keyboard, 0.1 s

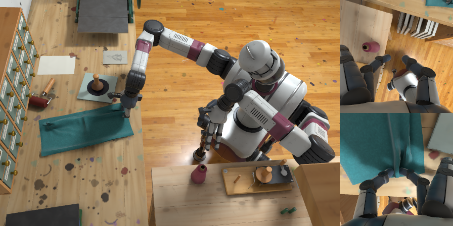R -101 1170 773, -23 97 -5, -22 0 97, 10, tips 0 -15 144, 23 96 135, 0 12 145, -23 94 136. L 229 986 599, -36 93 -10, -28 0 96, 24, tips 0 22 145, 23 -101 130, 0 -20 147, -23 -100 131. Camera 1189, 8 83 55, 99 -10 0

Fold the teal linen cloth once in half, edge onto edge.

R> r2 z19 thumb 0 -2 0 middle 0 2 0 ring 0 -1 1
